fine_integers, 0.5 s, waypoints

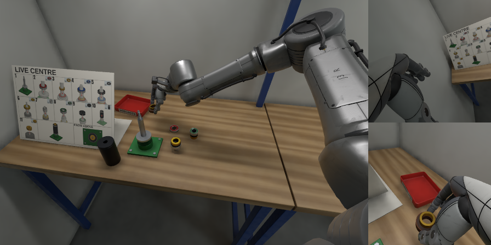R 742 -115 110, -1 39 -92, 100 1 -1, 22, tips 14 23 134, 16 75 136, 7 48 68, -11 47 60. L 460 524 501, 0 0 -100, -100 0 0, 104, tips 9 10 133, 25 -112 135, 7 -113 135, -11 -113 131. Base. Head -20 41. Camera 134 -27 557, 70 -26 -66, -34 -94 0
74214,-11505,11012,-19938,-20073,-3951,2205,1412,2335,13386,1553,7484,13557,668,4834,6792,-1081,4694,6024,46036,52351,50055,22204,-22197,-2,10370,877,991,13309,2491,-11246,13485,652,-11256,13531,-1137,-11319,13131,0,0,0,-3514,7239

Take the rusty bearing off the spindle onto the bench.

78051,-13717,3003,-19981,-20057,-4032,710,1412,4335,12885,1953,5483,12957,667,4838,6786,-1080,4700,6023,46013,52358,50055,22197,-22190,-14,10370,877,991,13309,2491,-11246,13484,652,-11256,13531,-1137,-11319,13131,0,-6,1,-3505,7237
